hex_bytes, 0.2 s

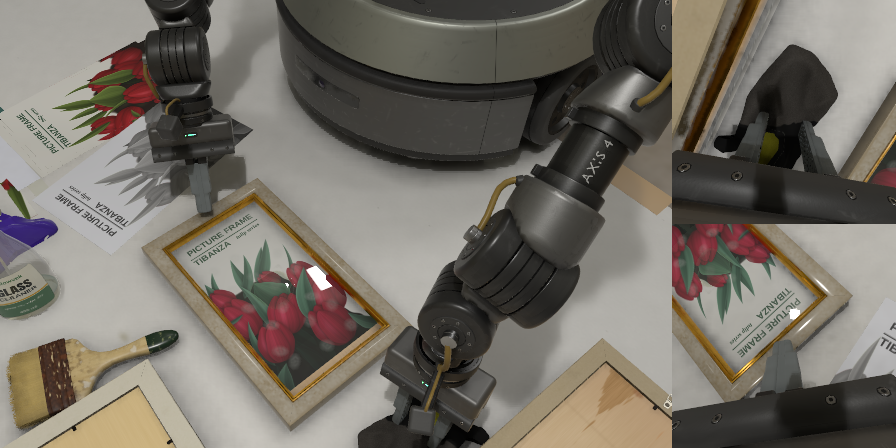R -193 732 610, 8 86 -50, -99 0 -17, 0. L 95 750 288, -13 98 -17, -80 0 60, 37. Camera 770, 0 79 62, 100 0 0

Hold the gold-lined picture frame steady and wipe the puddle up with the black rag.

7FB800807800800800FFF7FB802806800800800A8C
